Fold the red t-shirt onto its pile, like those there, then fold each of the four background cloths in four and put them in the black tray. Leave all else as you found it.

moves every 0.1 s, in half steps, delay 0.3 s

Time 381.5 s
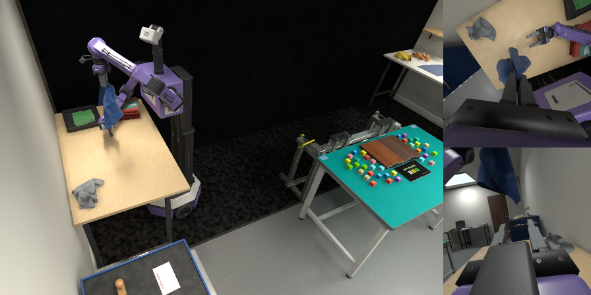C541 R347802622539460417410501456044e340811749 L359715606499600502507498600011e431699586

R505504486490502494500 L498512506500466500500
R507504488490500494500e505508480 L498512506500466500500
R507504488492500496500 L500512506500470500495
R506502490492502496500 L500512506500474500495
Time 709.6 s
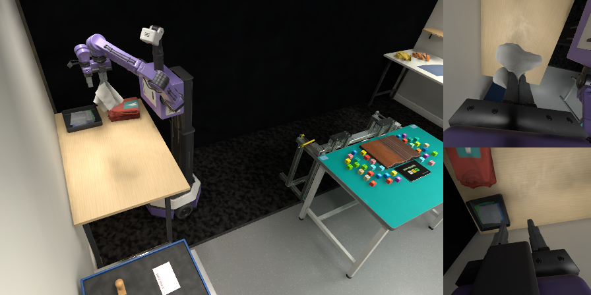C541 R306759676500600500547500412044e310732753 L362706596501600501588499547006e436694591

hold
hold
hold
hold
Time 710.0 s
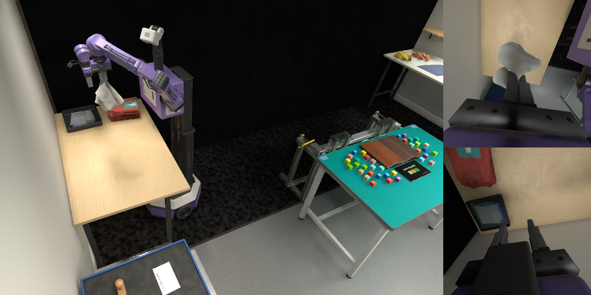C541 R306759676500600500547500412044e310732753 L362706596501600501588498547006e436694591

hold
hold
hold
hold
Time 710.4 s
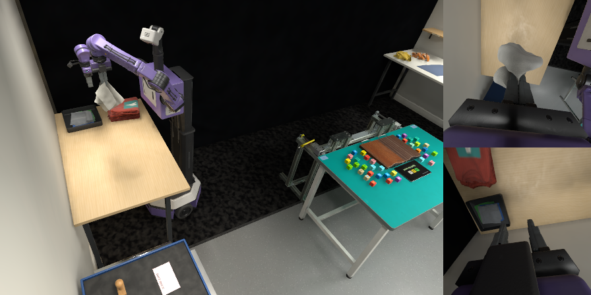C541 R306759676500600500547500412044e310732753 L362706596501600501588499547006e436694591

hold
hold
hold
hold
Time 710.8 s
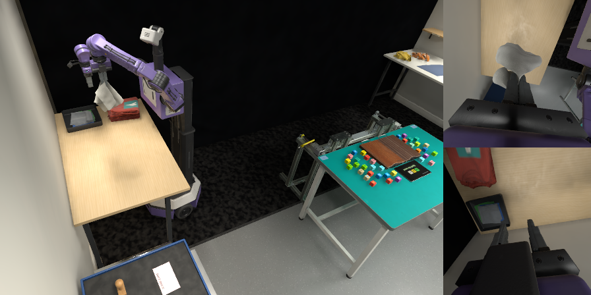C541 R306759676500600500547500412044e310732753 L362706596501600501588498547006e436694591

hold
hold
hold
hold
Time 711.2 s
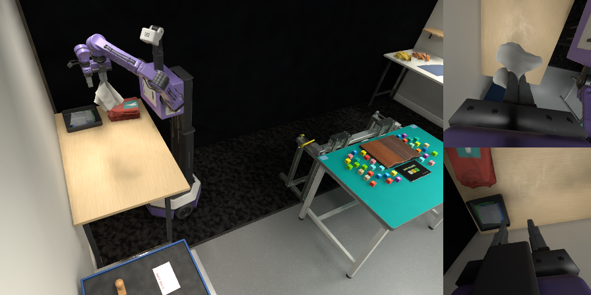C541 R306759676500600500547500412044e310732753 L362706596501600501588499547006e436694591

hold
hold
hold
hold
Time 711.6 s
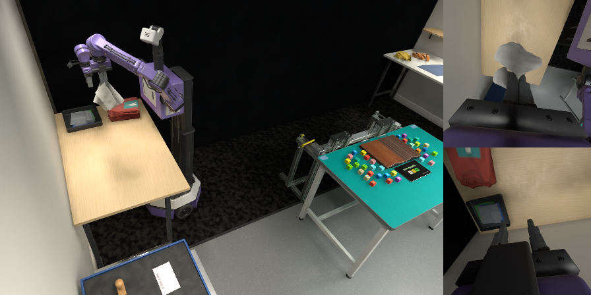C541 R306759676500600500547500412044e310732753 L362706596501600501588499547006e436694591

hold
hold
hold
hold
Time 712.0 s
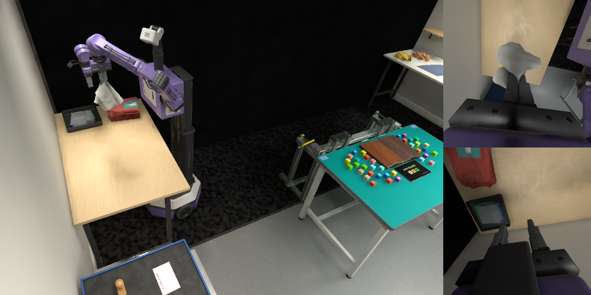C541 R306759676500600500547500412044e310732753 L362706596501600501588499547006e436694591

hold
hold
hold
hold
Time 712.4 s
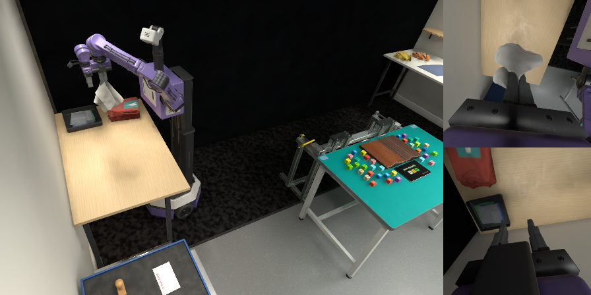C541 R306759676500600500547500412044e310732753 L362706596501600501588499547006e436694591

hold
hold
hold
hold
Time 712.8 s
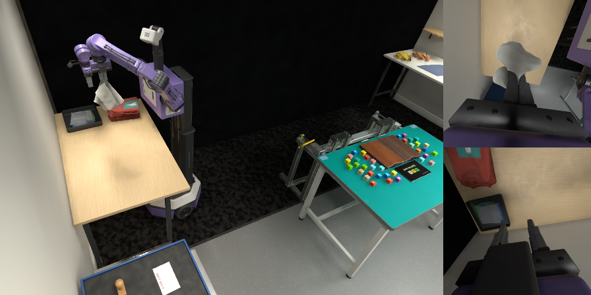C541 R306759676500600500547500412044e310732753 L362706596501600501588499547006e436694591

hold
hold
hold
hold
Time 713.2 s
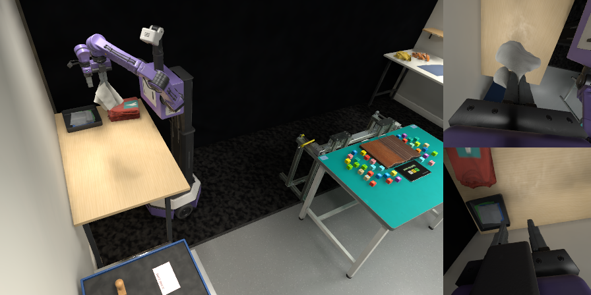C541 R306759676500600500547500412044e310732753 L362706596501600501588498547006e436694591

hold
hold
hold
hold
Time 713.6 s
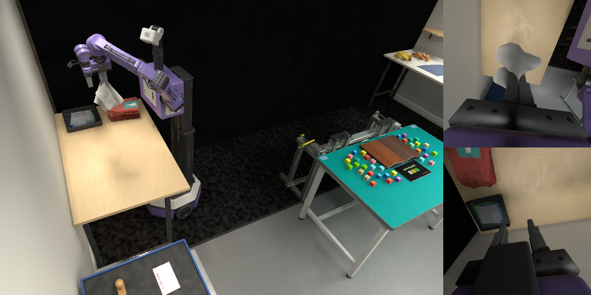C541 R306759676500600500547500412044e310732753 L362706596501600501588498547006e436694591

hold
hold
hold
hold
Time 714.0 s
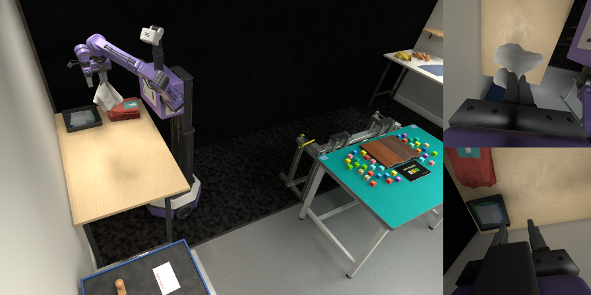C541 R306759676500600500547500412044e310732753 L362706596501600501588498547006e436694591

hold
hold
hold
hold
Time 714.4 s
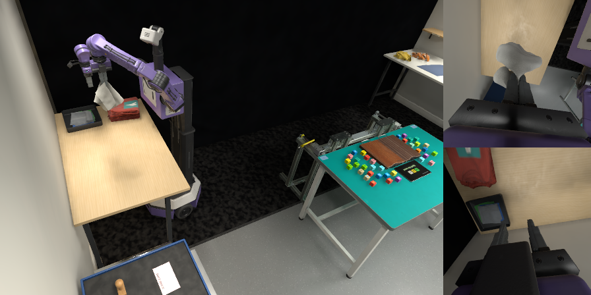C541 R306759676500600500547500412044e310732753 L362706596501600501588499547006e436694591

hold
hold
hold
hold
